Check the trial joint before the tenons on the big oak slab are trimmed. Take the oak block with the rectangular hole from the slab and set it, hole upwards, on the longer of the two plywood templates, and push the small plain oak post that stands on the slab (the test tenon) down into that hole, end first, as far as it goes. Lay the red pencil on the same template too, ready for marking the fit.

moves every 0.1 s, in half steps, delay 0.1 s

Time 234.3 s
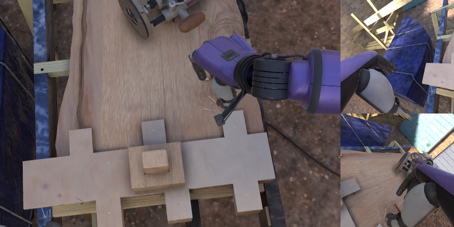C570 R525815384498600499448500585039t526535715i528622705m510577630r483570616l463568604e669735331 L395793280500600500578500438168t526518716i537318718m507317719r478316713l451319680e408791162

R540542549502530497500t500502494i501490498e456474520
R540544552502530497500t501503495i501494499
R539556551502528497500t502512493i500494500
R537564550504526498500t502512493i500495500
R534568543504522498500t501509496
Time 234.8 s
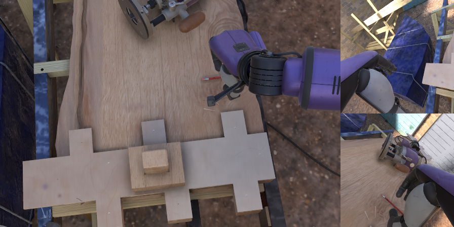C570 R535828397499600498474501596023t528545700i530610698m511576630r483570616l463568604e666735332 L395793280500600500578500438168t526518716i537318718m507317719r478316713l451319680e408791162

R531562537503518499500t501505498
R523544527504514500500t500505499
R514526516504510500500t501506498i501496498m500500499r500500498l501500499
R506510506t501509498i502492497m500500495r500500495l501501495
Rt500498500i500499499m500500501r499500500l501500500
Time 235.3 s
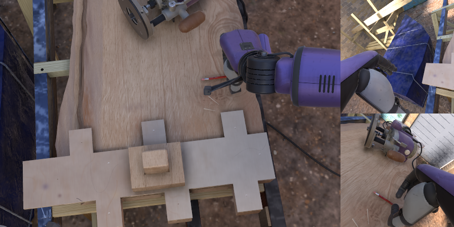C570 R541842407499600499489501599009t529557695i530607698m511576630r483570616l463568604e662734335 L395793280500600500578500438168t526518716i537318718m507317719r478316713l451319680e408791162

Rt500502500i500496499m500500499r500501499l500500499
Rt500497502i499504502m500500503r500500503l500499503
R504498498t500500501
hold
R506498499
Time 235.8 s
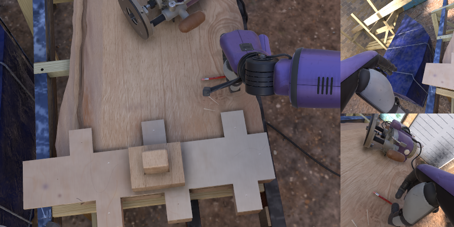C570 R541843407500600500489500599006t530559696i531606698m511576629r483570615l463568604e661734335 L395793280500600500578500438168t526518716i537318718m507317719r478316713l451319680e408791162

hold
hold
hold
R504502498
R505508496
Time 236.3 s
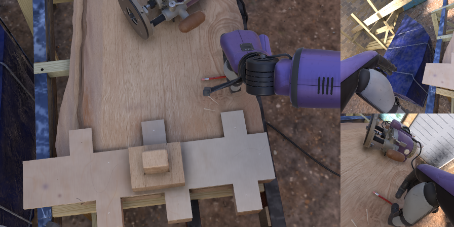C570 R541843407500600500489500599007t530558696i531606698m511576629r483570616l463568604e662734335 L395793280500600500578500438168t526518716i537318718m507317719r478316713l451319680e408791162

R505514496
R504516498
R504516498
R504516498e461490516
R504512498
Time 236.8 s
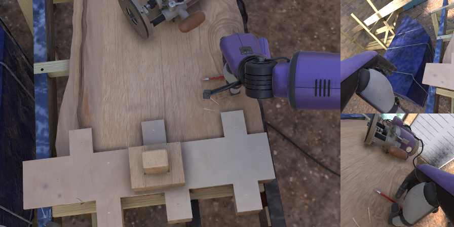C570 R542847406500600500489500599007t530558696i531606698m511576629r483570616l463568604e660734335 L395793280500600500578500438168t526518716i537318718m507317719r478316713l451319680e408791162

R504510498
R501504498
R503502499
R503502499
R504504498
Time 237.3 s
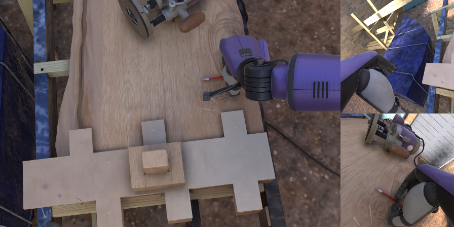C570 R541850407500600500489500599007t530558696i531606698m511576629r483570616l463568604e660735336 L395793280500600500578500438168t526518716i537318718m507317719r478316713l451319680e408791162

hold
hold
R504506498i499500500
R503508499t500505500i500497501
Rt500506500i500496501
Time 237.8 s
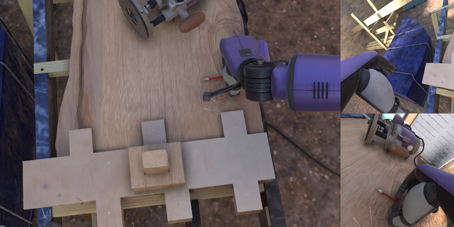C570 R541850407499600500489500599007t530558696i531605697m511576629r483570616l463568604e660735336 L395793280500600500578500438168t526518716i537318718m507317719r478316713l451319680e408791162

hold
Ri500496501
Rt500502500i500496501
Ri500496501
Rt499503500i500496501
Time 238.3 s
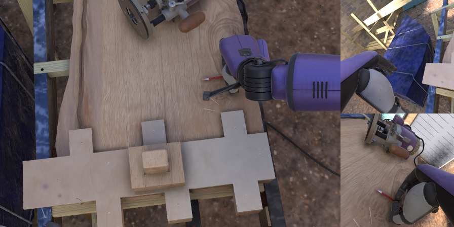C570 R541850407499600500489499599000t530565696i531600697m511576629r483570616l463568604e660735336 L395793280500600500578500438168t526518716i537318718m507317719r478316713l451319680e408791162

Rt499504500i500496501m500501501
Rt500504500i500496501
Rt500504500i500496501
Rt500504500i500496501
Ri500496501
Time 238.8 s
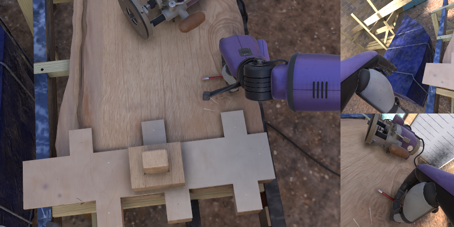C570 R541850407499600500489500599000t529570696i532596698m511576629r483570616l463568604e660735336 L395793280500600500578500438168t526518716i537318718m507317719r478316713l451319680e408791162

R508508495t500501499i500499500r500500499l501500499
Rt501503497i501498498m500500495r500501495l501501496
Rm500499494r500500495l501501495
Rt501504498i500497499m500499494r500500495l501501496
Rm500500494r500500495l501501496
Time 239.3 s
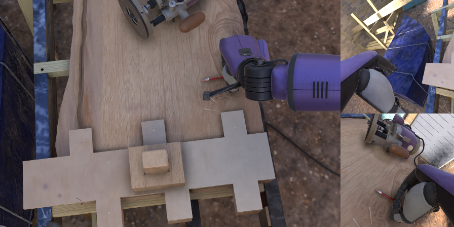C570 R541850407499600500489500599000t529570695i532595697m511576625r483570611l463569600e660735336 L395793280500600500578500438168t526518716i537318718m507317719r478316713l451319680e408791162

Rm500500494r500501495l501501496
Rm500500495r500501495l500501496
Rm500500495r499501495l500501496
R507500497
R505494496m500501496r499502497l500501497
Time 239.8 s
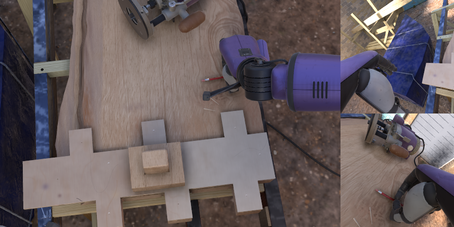C570 R541850407499600500489500599000t529570695i532595697m512576616r483571604l462571594e660735336 L395793280500600500578500438168t526518716i537318718m507317719r478316713l451319680e408791162

R505488496
R504482498m500502498r500502498
R504478498r500502498
R504478498
R503480499
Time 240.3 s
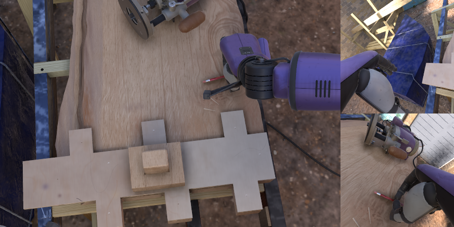C570 R541847407499600500489500599000t529570695i532595697m512578613r483573601l462572591e661735335 L395793280500600500578500438168t526518716i537318718m507317719r478316713l451319680e408791162

R503480499
R503478499
R504478498
R504486498
hold
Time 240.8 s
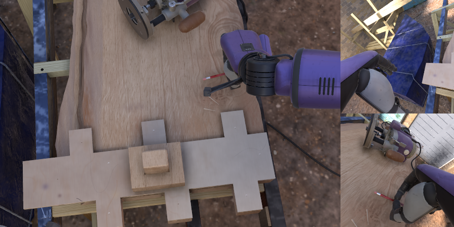C570 R541842407499600500489500599000t529570695i532595697m512578613r483574600l462572591e662735334 L395793280500600500578500438168t526518716i537318718m507317719r478316713l451319680e408791162

R503498499
hold
hold
hold
hold
R503496499
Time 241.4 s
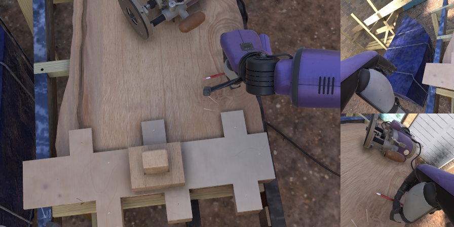C570 R541842407500600500489500599000t529570695i532595697m512578613r483574600l462572591e662734334 L395793280500600500578500438168t526518716i537318718m507317719r478316713l451319680e408791162

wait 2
R504498498
hold
R503496495
R503490488
R501482477
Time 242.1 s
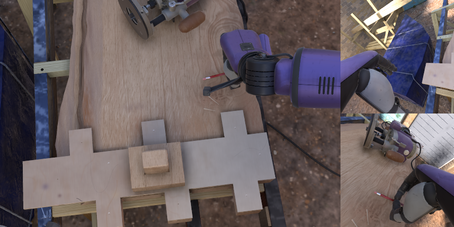C570 R541841406500600500489500599000t529570695i532595697m512578613r483574600l462572591e662734334 L395793280500600500578500438168t526518716i537318718m507317719r478316713l451319680e408791162

R499474464
R496476450
R497488441498502499500
R497498438
R496502436498502499500e467480514
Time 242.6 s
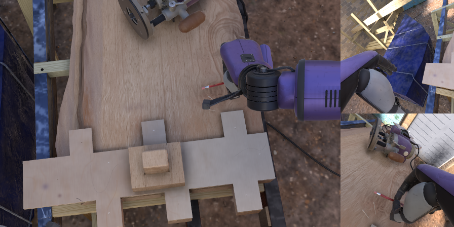C570 R540837396498600501490499600000t529570695i532595697m512578613r483574600l462572591e665736333 L395793280500600500578500438168t526518716i537318718m507317719r478316713l451319680e408791162

R497502434496502500500
R500502433494502501500
R500502433494502501500
R498504432496502502500
R497504434496502502500
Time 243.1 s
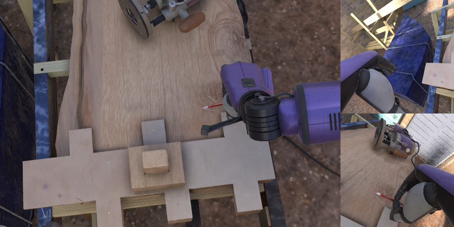C570 R538837378496600502494498600000t529570695i532595697m512578613r483574600l462572591e667737332 L395793280500600500578500438168t526518716i537318718m507317719r478316713l451319680e408791162

R497504434495500504500
R499502435493500503500
R500502438494502501500
R498500437
R498498432496500500500
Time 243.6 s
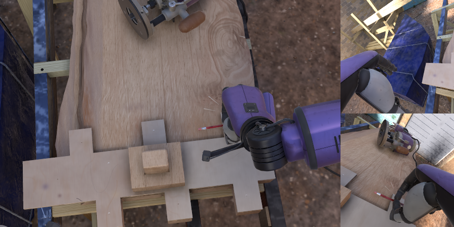C570 R537837361492600501496499600000t529570695i532595697m512578613r483574600l462572591e667738332 L395793280500600500578500438168t526518716i537318718m507317719r478316713l451319680e408791162

R499500431e458472518
R502506435496498500500
R502518442
R499524450
R504526457
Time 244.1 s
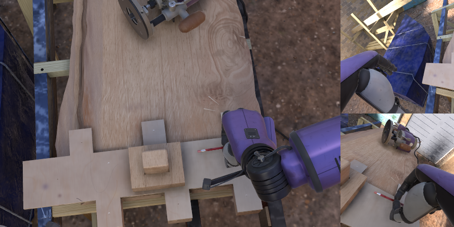C570 R536839345490600501496499600000t529570695i532595697m512578613r483574600l462572591e663735334 L395793280500600500578500438168t526518716i537318718m507317719r478316713l451319680e408792162

R503520469
R504512483
R503504492
hold
hold
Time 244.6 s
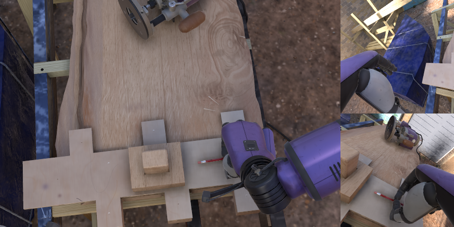C570 R536843339491600500496500600000t529570695i532595697m512578613r483574600l462572591e658733336 L395793280500600500578500438168t526518716i537318718m507317719r478316713l451319680e408792162

hold
hold
hold
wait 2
R501504498
R501508498
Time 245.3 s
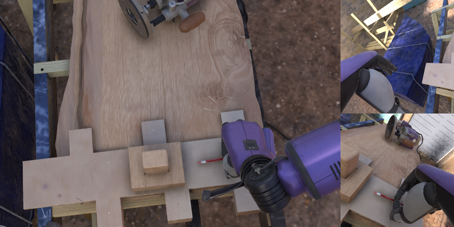C570 R536843339491600499496501600000t529570695i532595697m512578613r483574600l462572591e658733336 L395793280500600500578500438168t526518716i537318718m507317719r478316713l451319680e408792162

R501510498
R504510498
R504508498
R504506498
R503504499
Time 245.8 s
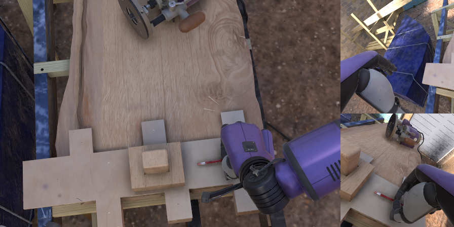C570 R536846339491600499495501600000t529570695i532595697m512578613r483574600l462572591e656733337 L395793280500600500578500438168t526518716i537318718m507317719r478316713l451319680e408792162

R504502498
R504500498
hold
hold
Rt500502499i500498499
Rt499500500i500499500
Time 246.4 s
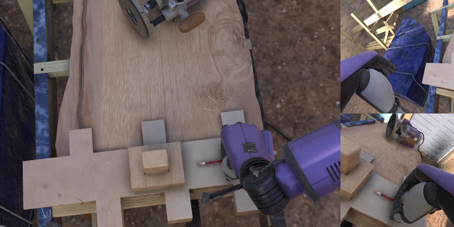C570 R536847338491600499496501600000t529570695i532595697m512578613r483574600l462572591e656733337 L395793280500600500578500438168t526518716i537318718m507317719r478316713l451319680e408792162

Rt500498500i500502500
Rt500497500i500503500
hold
Rm500500504r500499503l500499503
Rt500496500i499503500r500498508l501498507
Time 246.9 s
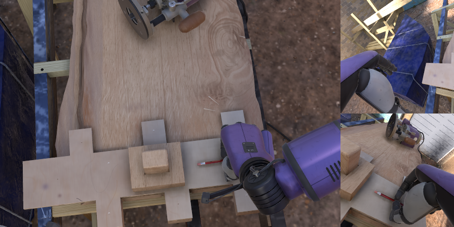C570 R536847338491600499496501600000t529568695i532597697m512578613r483574600l462572591e656733337 L395793280500600500578500438168t526518716i537318718m507317719r478316713l451319680e408792162

Rm500495508r500498506l500498505
Rm499497508
Rm499500506r500500504l500500503
Rt500496500i499504500m499501504l501500503
Rm500500504r500500504l501500503
